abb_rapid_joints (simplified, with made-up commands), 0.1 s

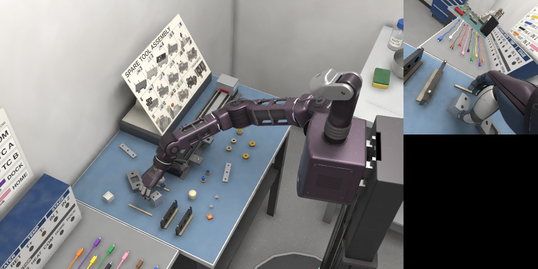R joints 61 19 -74 60 76 -46 -22, 598 -7 918, 0 0 -100, 57 82 0, 47, tips 12 10 104, 17 69 105, 3 69 105, -10 70 102, -24 71 91. Torso joints 774. Base. Camera 199 943 2391, 15 -64 -75, -98 -21 -2
MoveAbsJ [61.3,18.9,-74.0,60.2,76.5,-46.4,-21.6], v10, fine, tool0;
g_MoveTo 46.5;
Set_thumb [12.5,9.9,104.4];
Set_index [17.4,69.0,105.2];
Set_middle [3.3,69.0,105.1];
Set_ring [-10.1,70.0,102.2];
Set_little [-23.5,71.1,91.4];
Set_torso [774.3];
Set_base [0.0,0.0,0.0];

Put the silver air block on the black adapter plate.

MoveAbsJ [60.2,17.9,-73.7,57.7,77.3,-45.4,-24.2], v100, fine, tool0;
g_MoveTo 46.9;
Set_thumb [12.6,9.6,104.5];
Set_index [17.4,69.6,105.1];
Set_middle [3.3,69.2,105.1];
Set_ring [-10.2,70.2,102.0];
Set_little [-23.4,71.0,91.4];
Set_base [-0.1,0.0,0.0];
